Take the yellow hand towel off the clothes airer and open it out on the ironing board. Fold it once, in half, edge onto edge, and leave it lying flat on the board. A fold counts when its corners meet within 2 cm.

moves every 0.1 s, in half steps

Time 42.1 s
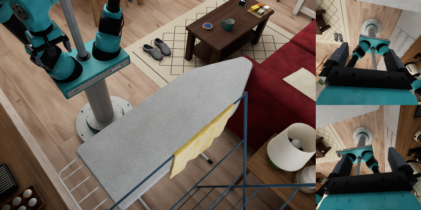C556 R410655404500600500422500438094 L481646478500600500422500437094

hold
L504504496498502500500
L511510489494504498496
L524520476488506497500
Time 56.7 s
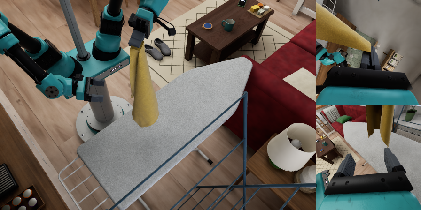C556 R439725419596526506506500400076 L479645405464534413503408462002

hold
hold
hold
hold
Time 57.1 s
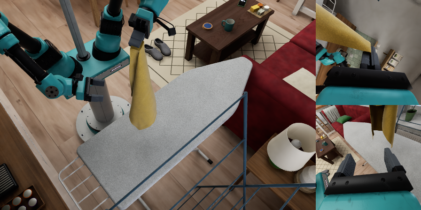C556 R439725419596526506506500400076 L479645405464534413503408462002

hold
hold
hold
hold
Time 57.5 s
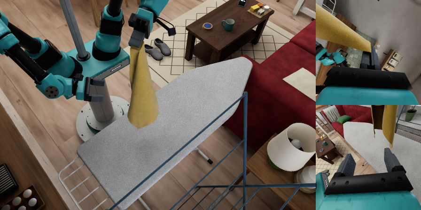C556 R439725419596526506506500400076 L479645405464534413503408462002

hold
hold
hold
hold
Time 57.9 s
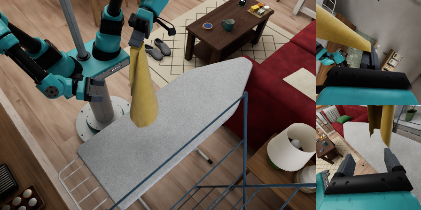C556 R439725419596526506506500400076 L479645405464534413503408462002

hold
hold
hold
hold
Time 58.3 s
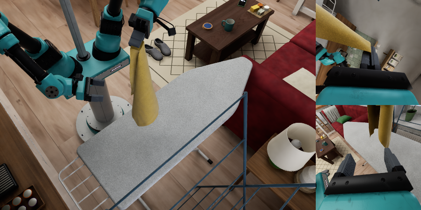C556 R439725419596526506506500400076 L479645405464534413503408462002

hold
hold
hold
hold
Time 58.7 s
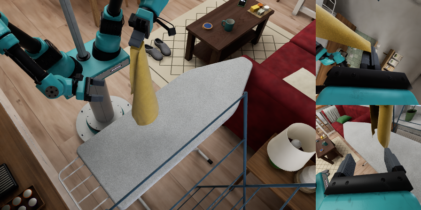C556 R439725419596526506506500400076 L479645405464534413503408462002

hold
hold
hold
hold
hold
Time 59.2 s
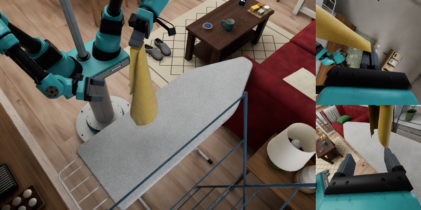C556 R439725419596526506506500400076 L479645405464534413503408462002

hold
hold
hold
hold
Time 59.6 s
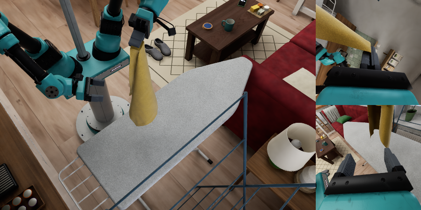C556 R439725419596526506506500400076 L479645405464534413503408462002

hold
hold
hold
hold
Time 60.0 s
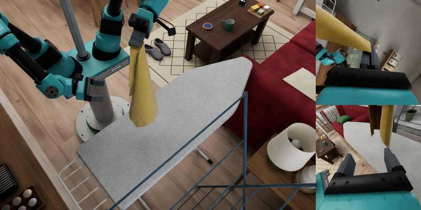C556 R439725419596526506506500400076 L479645405464534413503408462002

hold
hold
hold
hold
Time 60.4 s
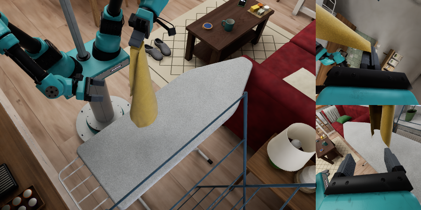C556 R439725419596526506506500400076 L479645405464534413503408462002

hold
hold
hold
hold
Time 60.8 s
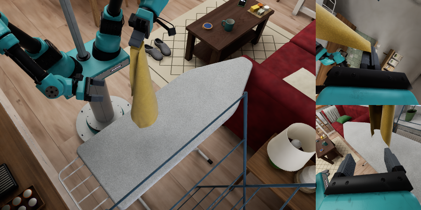C556 R439725419596526506506500400076 L479645405464534413503408462002

hold
hold
hold
hold
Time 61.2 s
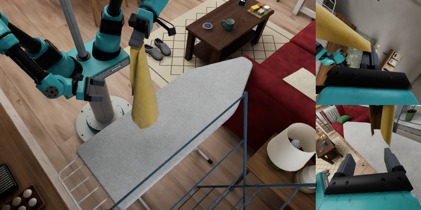C556 R439725419596526506506500400076 L479645405464534413503408462002

hold
hold
R512504499
R526508500500502500500
R546514499500504500500
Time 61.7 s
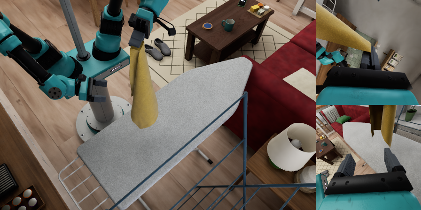C556 R443727419596526505505500400076 L479645405464535413503408462002

R560518498500506500500
R572522497500508500500
R574522499500510500500
R574522497500508500500
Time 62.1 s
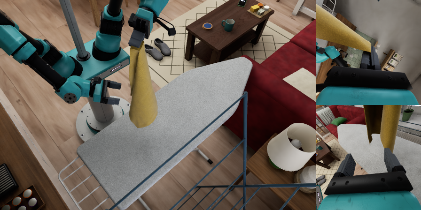C556 R456731418597526500500500400076 L479645405464535413503408462002

R570522497500506500496
R560518498500504500500
R548514499500502500496
R544512499
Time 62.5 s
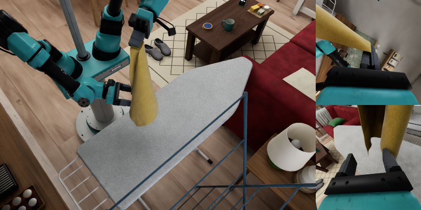C556 R471735417596526497497500400069 L479645405464535413503408462002

R542512499500502500497
R538510497
R532508498
R524506500
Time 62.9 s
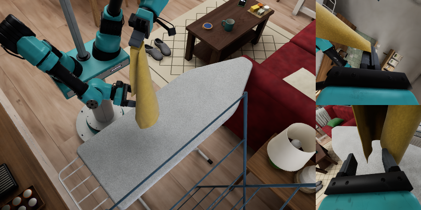C556 R478737417596526496496500400066 L479645405464534413503408462002

R516504501
hold
hold
hold
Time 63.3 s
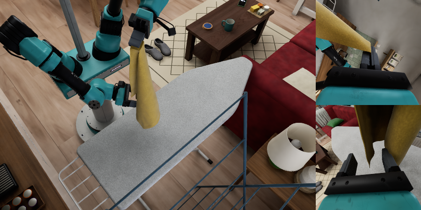C556 R480737417596526496496500400066 L479645405464534413503408462002

hold
R500500500500500500460
R500500500500500500460
R500500500500500500460
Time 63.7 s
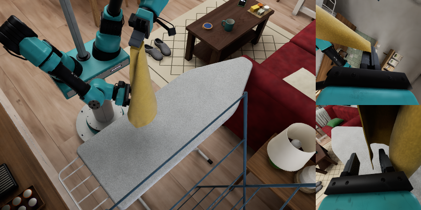C556 R480737417596526496496500400052 L479645405464534413503408462002

R500500500500500500460
R500500500500500500460
R500500500500500500466
hold
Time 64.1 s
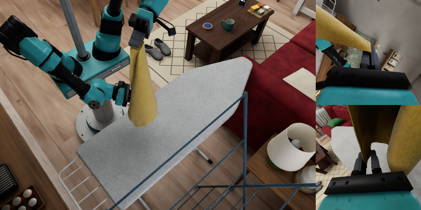C556 R480737417596526496496500400011 L479645405464534413503408462002

hold
hold
hold
hold
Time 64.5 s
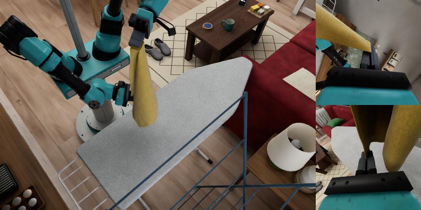C556 R480737417596526496496500400002 L479645405464534413503408462002

hold
hold
hold
hold
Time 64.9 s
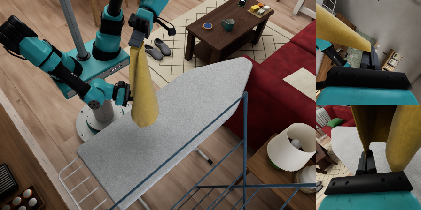C556 R480737417596526496496500400002 L479645405464534413503408462002

hold
hold
hold
hold
